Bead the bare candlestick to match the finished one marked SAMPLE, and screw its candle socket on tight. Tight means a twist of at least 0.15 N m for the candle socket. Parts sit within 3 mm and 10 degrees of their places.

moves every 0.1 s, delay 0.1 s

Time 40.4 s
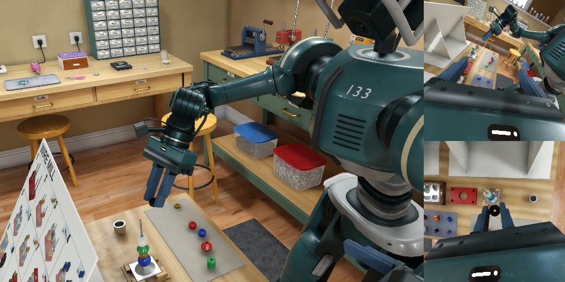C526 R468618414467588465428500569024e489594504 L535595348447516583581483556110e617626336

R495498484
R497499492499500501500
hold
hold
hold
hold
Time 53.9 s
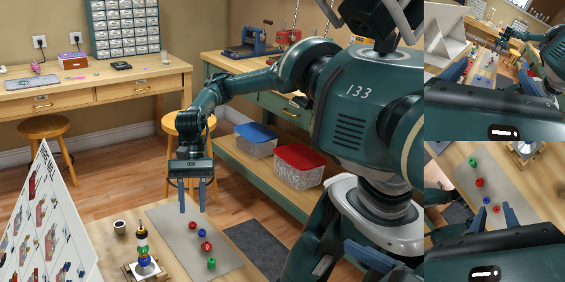C526 R488643443503587451400500493037e506598542 L535595348447516583582483556110e617626337

hold
R500505500
R500510500
R500516500
R499519499
R500518499
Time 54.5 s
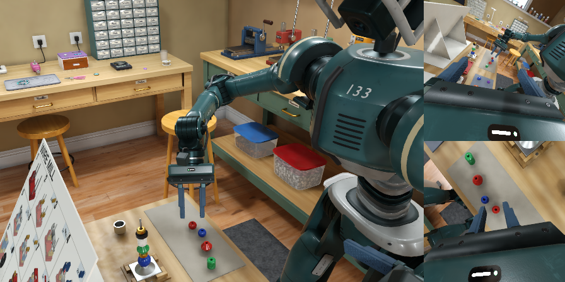C526 R488650443503587451400500493037e507600542 L535595348447516583582483556110e617626337

R500513500
R500510500
R500508500
hold
R500501500
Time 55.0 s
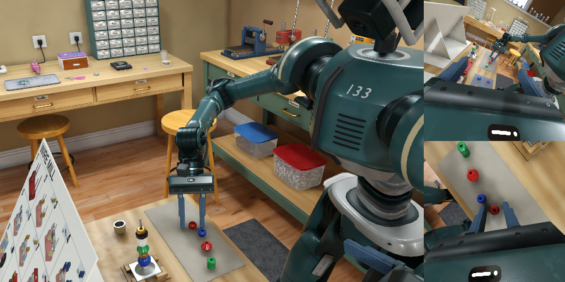C526 R488655443503587451400500493037e507602541 L535595348447516583582483556110e617626337

R500500500500500500473
hold
hold
R500500500
hold
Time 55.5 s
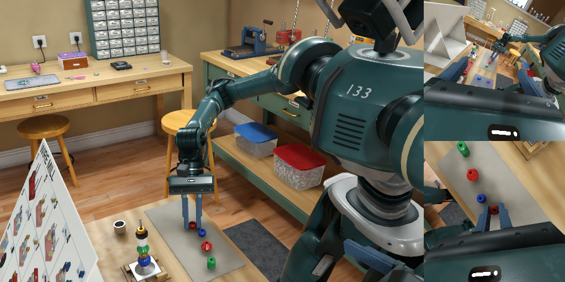C526 R488655443503587451400500493018e507602541 L535595348447516583582483556110e617626337

hold
R500499500
R500493500
R500485500
R498474496501502500500
R495467492500505500500
R492469486500511499500
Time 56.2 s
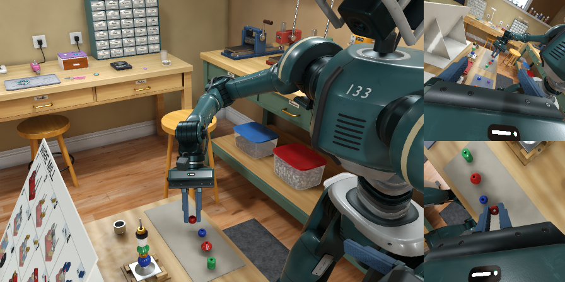C526 R487646441502587451400500496018e505599540 L535595348447516583582483556110e617626337

R490474482500516499500
R488478480500518500500
R487480479500518501500
R486479479500519500500
R486479479500519500500e484495473
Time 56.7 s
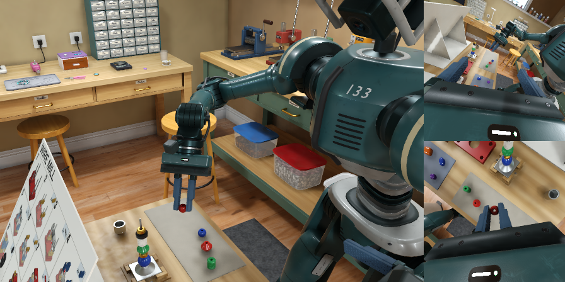C526 R482634432489587453403500522018e499599531 L535595348447516583582483556110e617626337

R487479479500519500500
R487480479500518500500
R487480479500518500500
R487481479500518501500
R485484477500516501500
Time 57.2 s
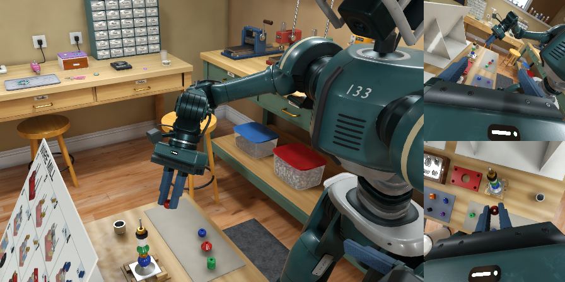C526 R475623421474588459416501555018e491596515 L535595348447516583581483556110e617626337

R483488476500512500500
R485492480500506500500
R490497486
R495499493
hold
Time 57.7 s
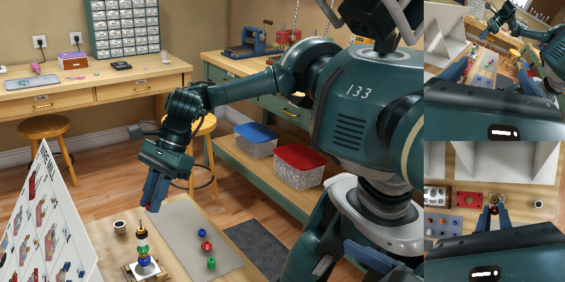C526 R467617409467588465427500569018e488593500 L535595348447516583581483556110e617626337

hold
hold
hold
R496501496
R493501493
R491501491
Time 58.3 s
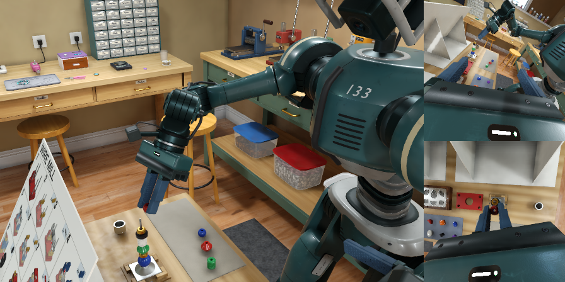C526 R466617408467587465427500569018e488593498 L535595348447516583582483556110e617626337

R491502492
R494504495
R498505498
R500506500
R500505500
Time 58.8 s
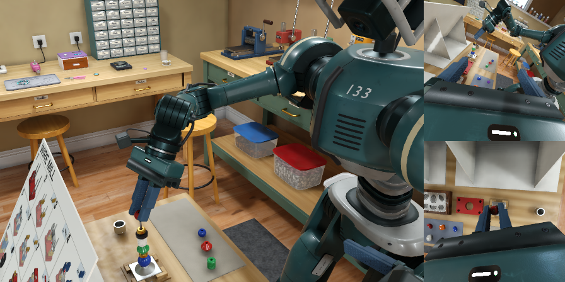C526 R463619405467587465427500569018e488593496 L535595348447516583582483556110e617626337

R500503500
hold
hold
R500505500
R500510500
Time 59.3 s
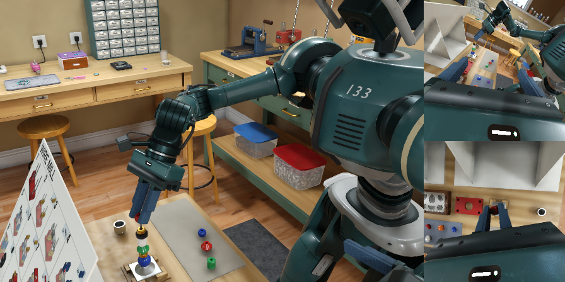C526 R463621405467587465427500569018e488594497 L535595348447516583582483556110e617626337

R500511500
R499509500500500500514
R499506500
R500502500
hold
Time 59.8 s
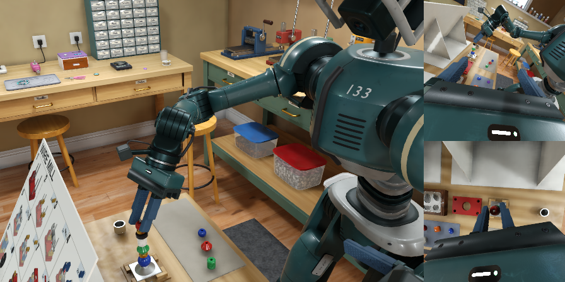C526 R463625405467587465427500569032e489596497 L535595348447516583582483556110e617626337

hold
hold
R501494501
R503487504
R505477509
